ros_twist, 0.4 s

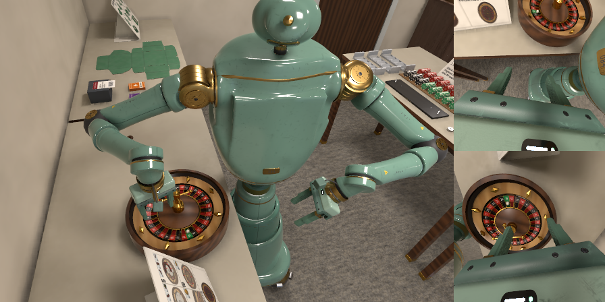R 275 -373 1048, -5 -2 -100, 46 -89 -1, 70. L 309 45 1022, -9 -65 -75, -99 15 0, 70. Base. Camera 793 -250 1754, -72 11 -68, 12 99 3

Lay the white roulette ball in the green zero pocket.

right_twist: {linear: {x: -0.013, y: -0.134, z: 0.076}, angular: {x: 0.05, y: -0.09, z: 0.36}}
right_gripper: {position: 0.070}
left_twist: {linear: {x: 0.000, y: 0.000, z: -0.001}, angular: {x: 0.00, y: 0.00, z: 0.00}}
left_gripper: {position: 0.070}
cmd_vel: {linear: {x: 0.000, y: 0.000}, angular: {z: 0.000}}
